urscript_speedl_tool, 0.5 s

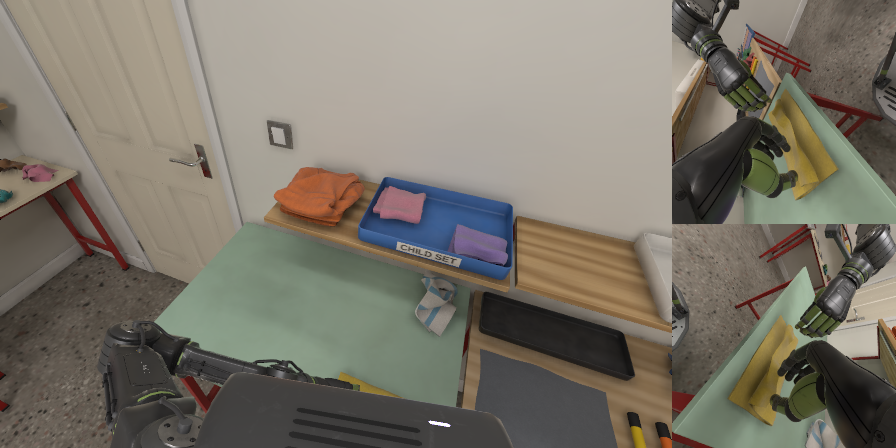R 181 847 229, 17 89 43, -93 -1 38, 28, tips 15 25 124, 21 68 125, 4 69 125, -13 69 122, -28 71 109. L 11 849 301, 17 89 43, -93 -1 38, 28, tips 15 -25 124, 21 -69 125, 4 -69 125, -13 -69 122, -27 -71 109. Base. Camera 923, 0 67 75, 100 0 0

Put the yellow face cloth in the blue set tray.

speedl(in_tool([-0.002, -0.005, -0.022, 0.01, 0.15, 0.00]), a=5) # right
rq_move(180) # right
set_thumb([0.000, 0.000, 0.000]) # right
set_index([0.000, 0.000, 0.000]) # right
set_middle([0.000, 0.000, 0.000]) # right
set_ring([0.000, 0.000, 0.000]) # right
set_little([0.000, 0.000, 0.000]) # right
speedl(in_tool([-0.002, 0.007, -0.021, 0.01, 0.14, 0.00]), a=5) # left
rq_move(180) # left
set_thumb([0.000, 0.000, 0.000]) # left
set_index([0.000, 0.000, 0.000]) # left
set_middle([0.000, 0.000, 0.000]) # left
set_ring([0.000, 0.000, 0.000]) # left
set_little([0.000, 0.000, 0.000]) # left
set_base([0.000, 0.000, 0.000])
